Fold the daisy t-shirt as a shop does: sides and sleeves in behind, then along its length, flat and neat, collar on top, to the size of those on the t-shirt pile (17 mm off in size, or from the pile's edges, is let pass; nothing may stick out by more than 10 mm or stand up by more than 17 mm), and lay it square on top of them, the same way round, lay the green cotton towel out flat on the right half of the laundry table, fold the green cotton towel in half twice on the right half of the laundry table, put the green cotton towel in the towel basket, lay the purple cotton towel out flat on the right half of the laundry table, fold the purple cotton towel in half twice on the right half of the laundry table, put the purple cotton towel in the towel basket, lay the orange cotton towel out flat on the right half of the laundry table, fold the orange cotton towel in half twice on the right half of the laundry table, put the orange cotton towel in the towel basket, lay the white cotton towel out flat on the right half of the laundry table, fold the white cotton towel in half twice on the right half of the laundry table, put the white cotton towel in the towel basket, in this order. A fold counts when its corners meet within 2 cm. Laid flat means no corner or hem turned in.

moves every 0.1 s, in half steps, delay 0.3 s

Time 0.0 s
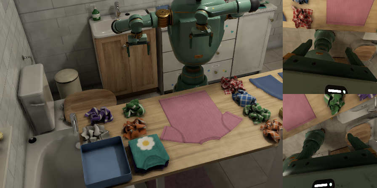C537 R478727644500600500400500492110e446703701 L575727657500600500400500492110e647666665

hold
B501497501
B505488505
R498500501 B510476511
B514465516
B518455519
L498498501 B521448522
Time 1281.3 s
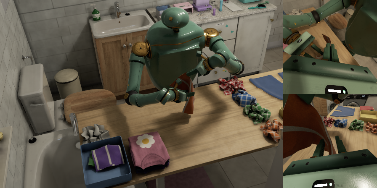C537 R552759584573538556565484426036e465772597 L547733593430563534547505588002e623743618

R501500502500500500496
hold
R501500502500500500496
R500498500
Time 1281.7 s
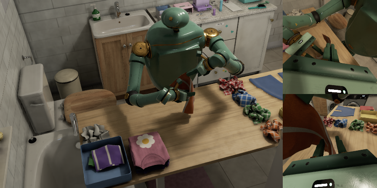C537 R552759584573538556565484426036e465773597 L547733593430563534547505588002e623743618

R500498500500500500496
hold
R499498502500500500496
hold
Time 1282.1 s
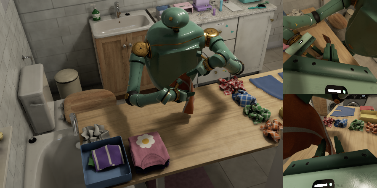C537 R552759584573538556565484426023e465773597 L547733593430563534547505588002e623743618

R500500500500500500496
R500500500
R501498502500500500496
hold
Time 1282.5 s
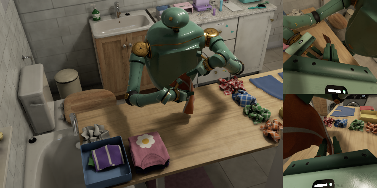C537 R552759584573538556565484426015e465773597 L547733593430563534547505588002e623743618

R499500502500500500497
hold
R500498500500500500497
R500498500
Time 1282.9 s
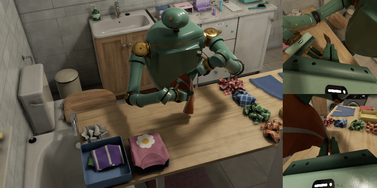C537 R552759584573538556565485426007e465773597 L547733593430563534547505588002e623743618

hold
hold
hold
hold
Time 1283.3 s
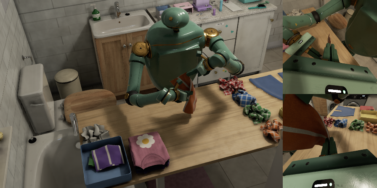C537 R552759584573538556565485426002e465773597 L547733593430563534547505588002e623743618

hold
hold
hold
hold
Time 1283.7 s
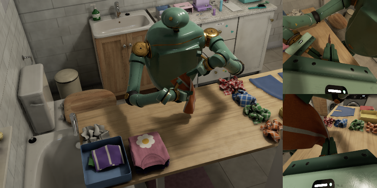C537 R552759584573538556565485426002e465773597 L547733593430563534547505588002e623743618

hold
hold
hold
hold
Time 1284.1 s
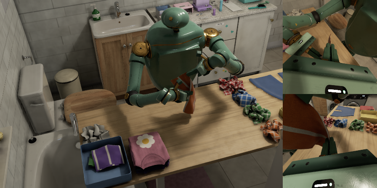C537 R552759584573538556565485426002e465773597 L547733593430563534547505588002e623743618

hold
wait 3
R502498499495498497500 L498500501
R503496497490494493500 L494502500
R505492496484492488500 L491504498
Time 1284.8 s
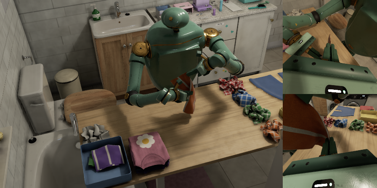C537 R552759584573538556565485426002e465773597 L547733593430563534547505588002e623743618

R505490495482490486500 L491504498
R502488493481490485500 L492506500
R502488491479490483500 L490506501
R504488493479490485500e523502500 L490504501
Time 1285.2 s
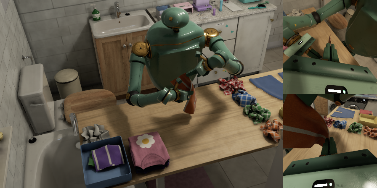C537 R553758583573538556567474430002e467773596 L546734593430563534548505588002e622744617

R506488492479490485500e522500498 L491504498
R507488494481490485500e518498497 L493504498
R504490493481490485500 L491506498
R502488493479490485500 L492504500
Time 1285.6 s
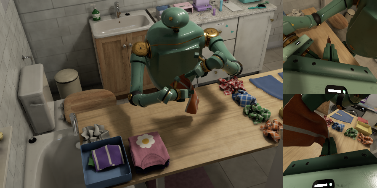C537 R554756581573539556568457441002e471772596 L544735593430563534548505588002e620745617

R503488495481490485500 L492504502
R505490495484492488500 L494502502
R503494497490494493500 L494502502
R502496499495498495500
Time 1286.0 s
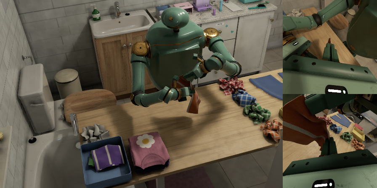C537 R555754579573539556566441454002e474772595 L542737592430563534547505588002e619745617

hold
hold
hold
hold
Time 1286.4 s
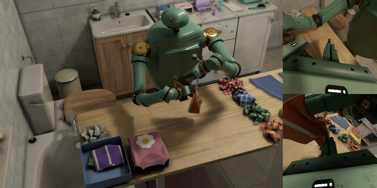C537 R555753579573538556565435460002e476771595 L541737592430563534547505588002e618746617

hold
L502498499500500500528
L506496498
L508496498
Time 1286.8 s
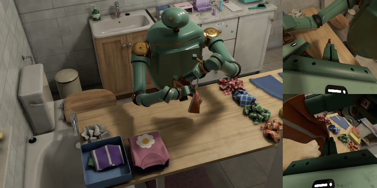C537 R555753579573538556564435460002e476771595 L541737592430563534547505588002e618746617

L508494498
L514484498500496500500
L524474497500492500500e516490504
L534472495500490500500
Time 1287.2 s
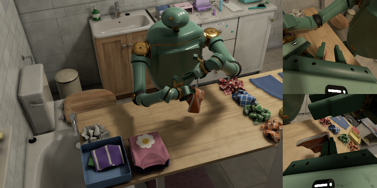C537 R555753579573538556564435460002e476771595 L543737591430563534547505588030e619745617

L535476492500490500500
L537484492500486500500
L540492493500482500500
L549496497500476500500
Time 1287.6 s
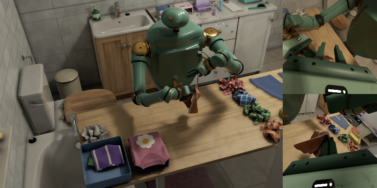C537 R555753579573538556564435460002e476771595 L548732590428563530542505590030e622743618

L556498499500472500500
L563502501500470500500
L569506503500468500500e557524540
L574508504500470500500
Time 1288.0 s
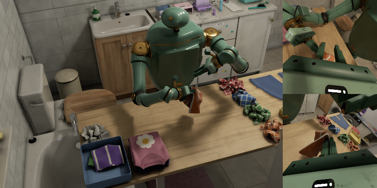C537 R555753579573538556564435460002e476771595 L558730589424563519528505596030e630743621

L569510503500474500500
L545506504500484500500
hold
R498500501
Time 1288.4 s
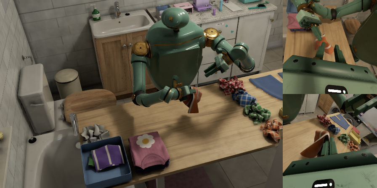C537 R555753579573538556564435460002e476772595 L573732589422563501505505600030e643748630

hold
hold
hold
hold
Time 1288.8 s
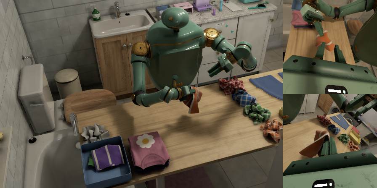C537 R555753579573538556564435460002e476771595 L576732589422563497501505600030e647749634

hold
hold
hold
hold
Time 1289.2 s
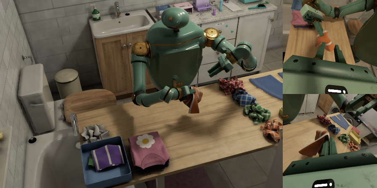C537 R555753579573538556564435460002e476771595 L576732589422563497501505600030e647749634

hold
hold
hold
hold
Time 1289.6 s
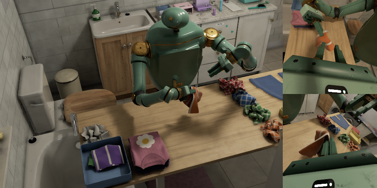C537 R555753579573538556564435460002e476771595 L576732589422563497501505600030e647749633

hold
hold
hold
hold
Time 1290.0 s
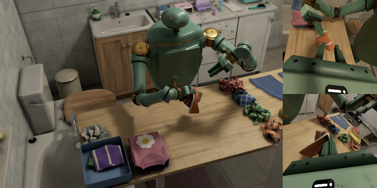C537 R555753579573538556564435460002e476771595 L576732589422563497501505600030e647749633

hold
hold
hold
hold
hold
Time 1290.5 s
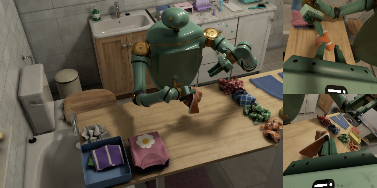C537 R555753579573538556564435460002e476771595 L576732589422563497501505600030e647749633

R498498499498504507500 L502500501500498500540
R497496497496508514500 L506502500
R494494493491514519500 L509506502500498500500
R493492490490518524500 L509508502500496500500
R490492488489518526500 L509508502500494500500
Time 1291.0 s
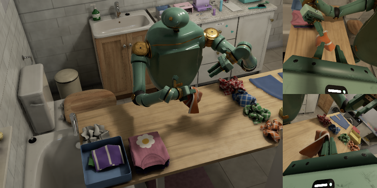C537 R555753578573540555565436460002e476771594 L577733589422563497500505600051e647749634

R491494490489518528500 L510508499
R491496490489520528500 L510508499500496500500
R493496490489520526500 L510510499500494500500
R493496490491518525500e496464487 L511510501
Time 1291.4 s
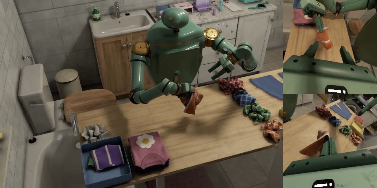C537 R554751576571555543570444456002e472765591 L579734589422563495497505600070e649751635

R492498492491518527500 L512510499499496498500
R492500492489520528500 L510510497499496498500
R492498492491520525500 L507508496500496500500
R493498491492522525500 L505508496500496500500
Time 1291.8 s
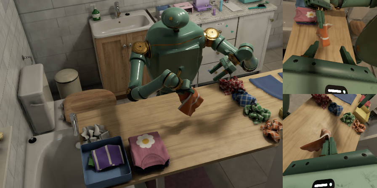C537 R552751574563572529574455449002e469757588 L581736589422562492494505600070e650752638

R495500489492524525500 L508510498500496500500
R495500489492524525500 L508510498500496500500
R493500491492524525500 L507510496500496500500
R493502491492524525500 L504510493500496500500
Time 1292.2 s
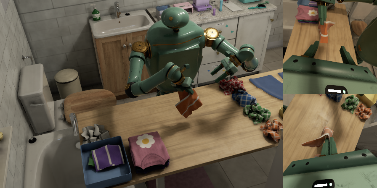C537 R551751572551584515573467440002e468748585 L583739587423563490491505599070e651754639

R493504491492524523500 L504512493500496500500
R493504491494524522500 L504512493500496500500
R493504491494522524500 L506510492500496500500e494514502
R493502491494522524500 L506510492500496500500
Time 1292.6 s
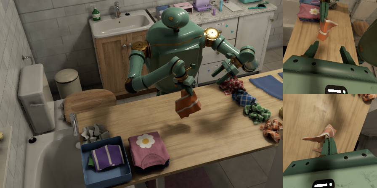C537 R549751569536593502566476429002e469738583 L584741586423563488488505599070e651756640

R495502491492524523500 L504512493500496500500
R495500491493526521500 L502510493500496500500
R493500491496528516500 L502510493500496500500
R496498493498530507500e511480501 L502510493500496500500
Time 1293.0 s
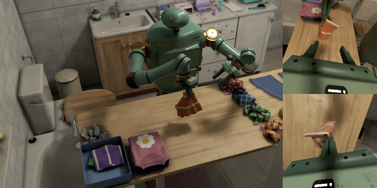C537 R548753567519598493557484419002e472729582 L585744584423563486486505599070e650758641

R496498493499534502500e506486500 L500508494
R496498493498534501500 L500508494499496498500
R496500493498534501500 L500510494
R493498491498534501500 L502510493500496500500
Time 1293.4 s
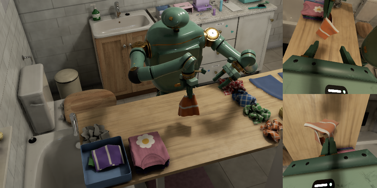C537 R547753565506599488540486410002e476721582 L586746583424563484483505598070e649760641

R493498491498534501500 L502510491
R495496489498534499500 L502508491498498501500
R495498491498534499500 L502508491498496501500
R496498493500536500500 L502508491500496500500
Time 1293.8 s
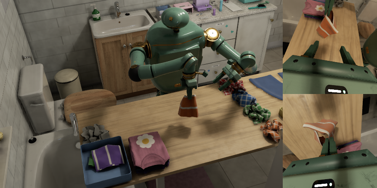C537 R546753563501599485513485402002e476717583 L586749581425563482480505598070e649762641

R496498493500534500500 L502508491500496500500
R497498490498534501500 L504508491
R498500492498534501500 L504508493500498500500
R498498494498534501500 L502508493500496500500
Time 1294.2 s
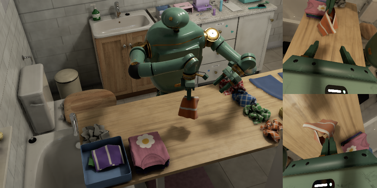C537 R545753561498599485490485402002e477714583 L587750579425563480478505597070e648763641

R496496495498534501500 L500506494
R496496495500534500500e505492503 L500506494
R496500495500534500500 L502506493
R499500496500534500500 L502508491
